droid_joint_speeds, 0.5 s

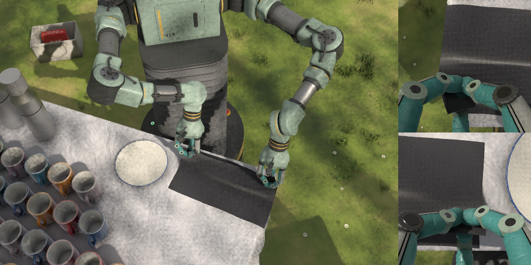R joints 98 9 -117 113 -139 96 49, 466 -43 74, 35 -20 -92, -83 -52 -20, 0, tips 0 -9 143, 4 2 142, -7 4 142. L joints 94 39 -113 89 -111 55 -51, 624 200 72, 34 -21 -92, -4 -98 21, 0, tips 0 1 145, 7 -5 143, -5 -9 145. Torso joints 277. Camera 1193 -54 1278, -56 4 -83, 15 99 -5

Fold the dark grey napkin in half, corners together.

[-0.09, -0.06, -0.05, 0.00, -0.10, 0.01, 0.11, 0.86, 0.000, 0.000, 0.000, 0.000, 0.000, 0.000, 0.000, 0.000, 0.000, -0.04, 0.03, -0.08, 0.06, -0.08, -0.11, 0.12, 0.78, 0.000, 0.000, 0.000, 0.000, 0.000, 0.000, 0.000, 0.000, 0.000, 0.004]
